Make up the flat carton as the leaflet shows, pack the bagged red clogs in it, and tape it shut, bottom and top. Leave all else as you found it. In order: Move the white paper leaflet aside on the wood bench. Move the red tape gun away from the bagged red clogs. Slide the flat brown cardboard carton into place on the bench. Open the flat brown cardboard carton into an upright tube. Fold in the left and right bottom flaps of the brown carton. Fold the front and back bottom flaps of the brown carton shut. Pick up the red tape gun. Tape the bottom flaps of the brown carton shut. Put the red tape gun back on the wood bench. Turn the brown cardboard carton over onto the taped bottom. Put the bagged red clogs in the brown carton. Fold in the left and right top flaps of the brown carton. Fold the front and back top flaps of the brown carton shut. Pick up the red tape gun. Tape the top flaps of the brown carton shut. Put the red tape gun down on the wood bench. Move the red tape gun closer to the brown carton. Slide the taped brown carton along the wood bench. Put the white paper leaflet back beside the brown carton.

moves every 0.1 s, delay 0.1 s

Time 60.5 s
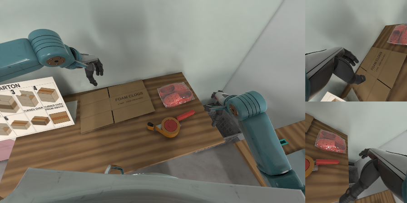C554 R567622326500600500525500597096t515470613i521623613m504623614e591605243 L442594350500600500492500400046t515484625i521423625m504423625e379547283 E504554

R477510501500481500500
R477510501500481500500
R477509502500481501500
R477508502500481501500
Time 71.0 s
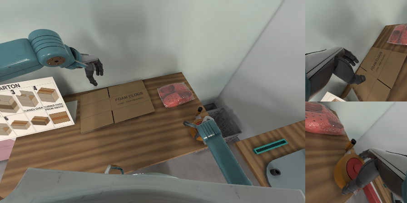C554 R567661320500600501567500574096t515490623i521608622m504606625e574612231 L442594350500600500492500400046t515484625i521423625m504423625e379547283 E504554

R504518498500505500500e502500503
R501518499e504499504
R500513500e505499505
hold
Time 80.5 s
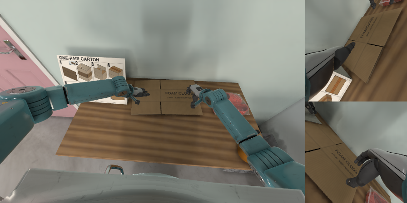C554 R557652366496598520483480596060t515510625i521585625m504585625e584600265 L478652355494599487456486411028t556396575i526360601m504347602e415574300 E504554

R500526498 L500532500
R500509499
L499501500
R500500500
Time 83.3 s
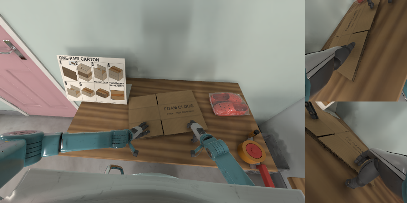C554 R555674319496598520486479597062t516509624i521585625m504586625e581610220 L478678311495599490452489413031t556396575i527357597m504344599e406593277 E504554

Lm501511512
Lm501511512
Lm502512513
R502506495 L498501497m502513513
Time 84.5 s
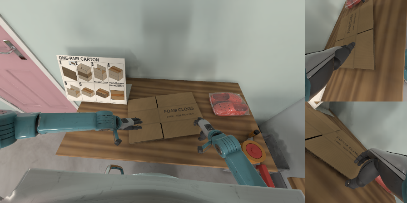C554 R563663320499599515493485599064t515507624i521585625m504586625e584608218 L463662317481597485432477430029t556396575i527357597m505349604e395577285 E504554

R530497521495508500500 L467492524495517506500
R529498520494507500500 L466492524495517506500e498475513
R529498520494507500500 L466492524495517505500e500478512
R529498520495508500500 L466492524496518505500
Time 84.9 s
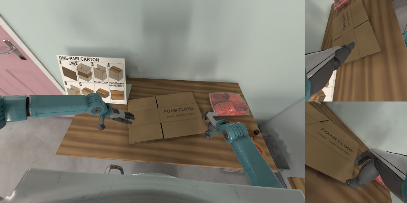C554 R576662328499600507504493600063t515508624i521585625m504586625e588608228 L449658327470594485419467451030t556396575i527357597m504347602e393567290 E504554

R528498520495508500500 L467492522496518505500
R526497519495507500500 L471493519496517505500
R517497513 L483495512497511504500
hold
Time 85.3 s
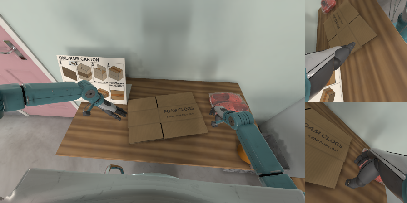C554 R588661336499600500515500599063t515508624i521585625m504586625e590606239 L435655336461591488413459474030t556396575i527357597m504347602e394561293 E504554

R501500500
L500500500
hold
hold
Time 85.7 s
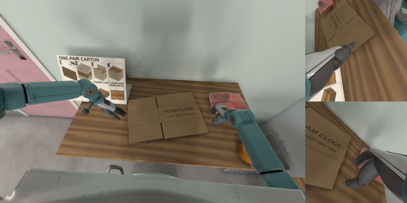C554 R588661337500600500515500599063t515508624i521585625m504586625e591606241 L435655337459591488413458476030t556396575i527357597m504347602e394561294 E504554

hold
R500501500
L500501500
hold
hold
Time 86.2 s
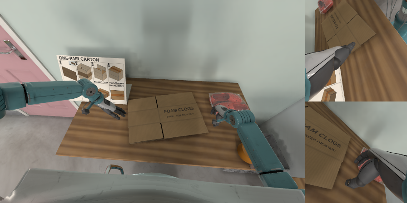C554 R588661337500600500515500599063t515508624i521585625m504586625e591606240 L435655337459591488413458476030t556396575i527357597m504347602e394561294 E504554

hold
R482502506503498500500
R464504513507495499500
R455504515508493499500 L500500500
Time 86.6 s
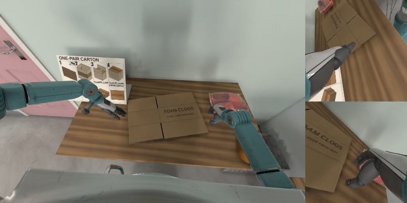C554 R583661339500600503513497599063t515508624i521585625m504586625e589606241 L435655337459591488413458476030t556396575i527357597m504347602e394561294 E504554

R455503515508493499500
R455503515509493500500
R457505515509494500500
R466512512506495500500e482503508
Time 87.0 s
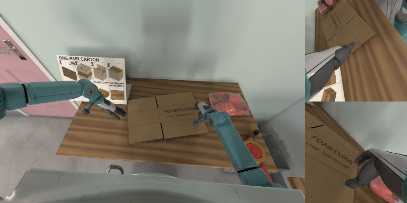C554 R564663346500599515502485599063t515508624i521585625m504586625e579609243 L435655337459591488413458476030t556396575i527357597m504347602e394561294 E504554

R478519508504497500500e491500509
R491522503e499498507
R498522500e499499506
R500522499
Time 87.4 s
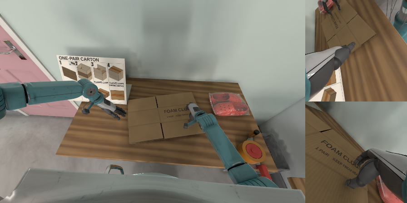C554 R556671349500598521499479598063t515508624i521585625m504586625e574610247 L435655337459591488413458476030t556396575i527357597m504347602e394561294 E504554

R500523497
R503524489t502503501
R507524480
R510523475t504500501
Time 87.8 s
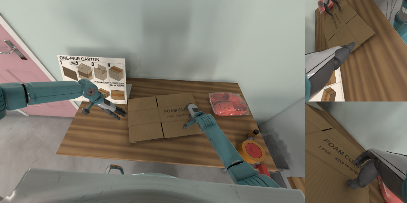C554 R556672348499598520498480598058t513512623i521585625m504586625e575610249 L435655337459591489413458475030t556396575i527357597m504347602e395561295 E504554

R511522472t503493501 L501500502
R511520472501500499500t501483502
R511517471t498473503
R510515470t495464504
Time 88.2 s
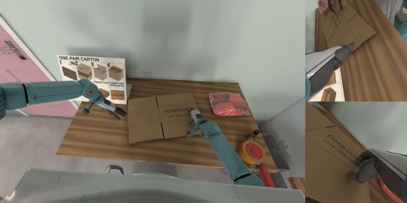C554 R559674340498598521498479598037t521533620i521585625m504586625e577611240 L435655337459591488413458476030t556396575i527357597m504347602e395561294 E504554

R510513470t493459503
R507501476t492454501
R507489483t491453498
R514479494496502499500t492460494
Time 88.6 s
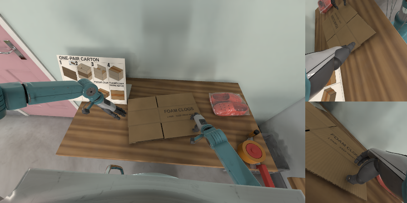C554 R561671331499598521499479598061t517509625i521585625m504586625e580610231 L435655337459591488413458476030t556396575i527357597m504347602e395561294 E504554

R522470505496504500500t497490497
R534477510493506500500t501514502
R545488513490508500500t502521504
R552494515488509500500t503519503
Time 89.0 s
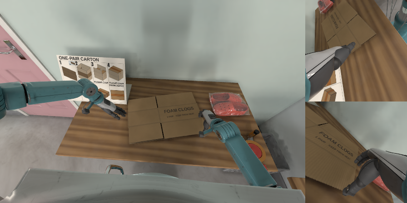C554 R573662332500599512505488599078t513493623i521585625m504586625e587608231 L435655337459591488413458476030t556396575i527357597m504347602e395561294 E504554

R549494515489508501500t502511501
R530495510494505501500
R510498503498502500500
Rt500501500
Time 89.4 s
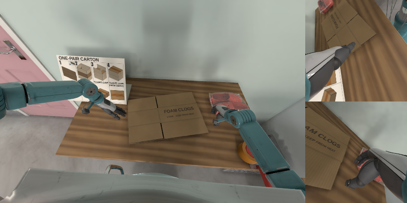C554 R589660337499600500515500599063t515507624i521585625m504586625e595604241 L435655337459591488413458476030t556396575i527357597m504347602e394561294 E504554

hold
Ri500501500
Rt516507501i501510499m500504501
Rt543531494i502528494m500519501
Rt555556478i504545482m500543495
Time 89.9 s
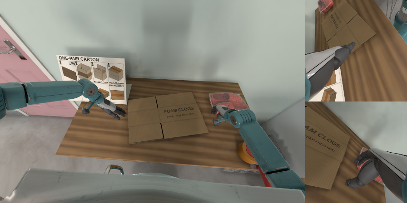C554 R589660337500600500515500599063t518509625i521588625m504586625e595604241 L435655337459591488413458476030t556396575i527357597m504347602e394561294 E504554

Rt539573460i504542478m500553485
Rt504571454m501542481
Rt485548467i502512490
Rt481523485i501508492m500510491
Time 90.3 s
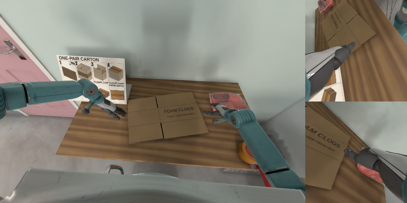C554 R589660337500600500515500599042t575580590i525635605m504640615e595604241 L435655337459591488413458476030t556396575i527357597m504347602e394561294 E504554

Rt488507498i501506494m500507493
R499501500499499500500t495502499 L502501499500499499500
R494503497499494500500t498501500m500504496 L512503494502492498500
R489505495498489499500 L523506488503485497500
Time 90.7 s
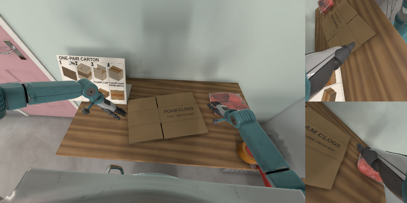C554 R589660337500600499515501599029t556603575i527643597m504651604e595604241 L435655337460591488413458475030t556396575i527357597m504347602e394561294 E504554

R485506494497486499500 L528508485504482496500
R485506494497486500500 L528509486504482496500
R485505493497486500500 L528508487504482496500
R484505493497485500500 L530508488504482495500
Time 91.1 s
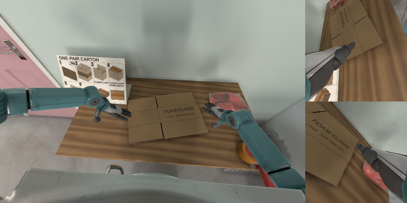C554 R583663334501600496496504600030t555604575i527643597m504653602e597602242 L446658331467593484420464453030t556396575i527357597m504347602e394564293 E504554

R485505493498485500500 L530508487504482495500
R485506493498486500500 L528509486504481496500
R485506493497486500500 L528509485505481496500
R484506493497486499500 L529509485505482496500e511522493
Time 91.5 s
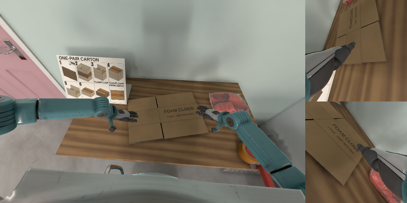C554 R576665331503600493475508597030t555604575i527643597m504653602e599601243 L459662326478596482433472431030t556396575i527357597m504347602e397572291 E504554

R484505492497486499500 L530508486504482495500
R485506493497486500500 L530509486504482495500
R486510493497487500500 L529511486504481496500
R487515494498489500500 L528513486504482497500
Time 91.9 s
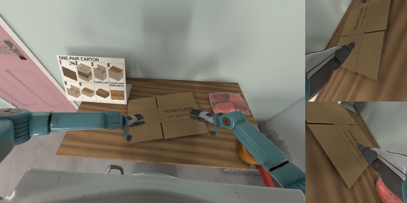C554 R570668328506599490455512589030t555604575i527643597m504653602e600600246 L472665319489598484453480414030t556396575i527357597m504347602e402582287 E504554

R492518497499493500500 L520518489503487497500
R497518499 L511523493502493498500
R499517500 L505524497
R500516499 L502522498e510507497
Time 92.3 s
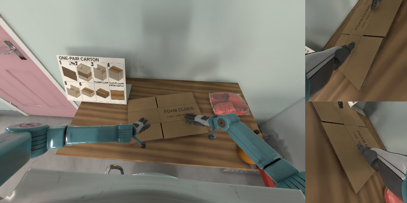C554 R566675326508599488446514583030t555604575i527643597m504653602e598600248 L481673315496599486470485406030t556396575i527357597m504347602e410592282 E504554

R500511491500503500500 L500514497500506500500e502500501
R500509481498505499500m500498503 L498506495500512500500m502501502e496496503
R501507476497506499500i500500499m501497504 L498500494498515500500m504502503
R501505473496507499500i501500500 L498492493497515501500m505503504
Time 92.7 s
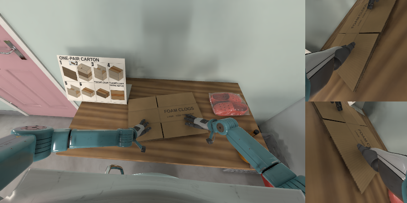C554 R566678324506599491449511585033t555604575i526645596m503659595e597602245 L481678314495599490464489407032t556396575i527356596m500343597e411593281 E504554

R501504472496507499500i501498502m502495507 L497478496497511501500m505505506
R500503474497506499500m503494508 L493466501497507502500m505505506
R500502475497506498500i500497503m502493509 L482469510497510503500m501502503
R501500476497506498500m502491511 L473479516496514504500m499500500
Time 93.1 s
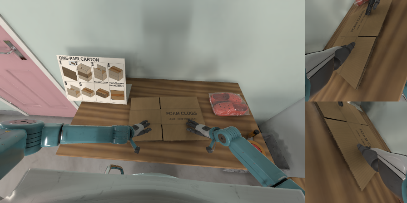C554 R566678314504599489458512590033t555604575i527644595m504659595e598603234 L479670313493599488450486414030t556396575i527356597m506347602e405587284 E504554

R502488481498505499500m501490512 L468488519495517505500e485466518
R504474490498504499500i500498502 L469491520495517506500
R511468507500507500500i500501500m500493507 L469491520495517506500
R519471522502512500500i500501499m499502498 L469491518495517505500
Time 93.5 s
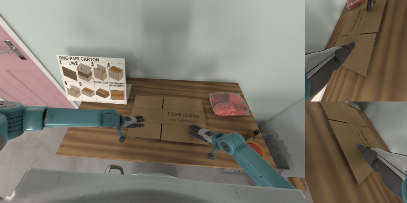C554 R567673306505599488465513593027t555604575i527642598m506650606e600601226 L467663320482597486433477429030t556396575i527356597m505347602e399574291 E504554

R525480532503516500500m499504495 L468490519495517505500
R528488537504517500500m499505494 L469490519496517505500
R530493539505518500500i500499500 L469491520496517506500
R530493539505518501500i500499500 L469492520495517506500
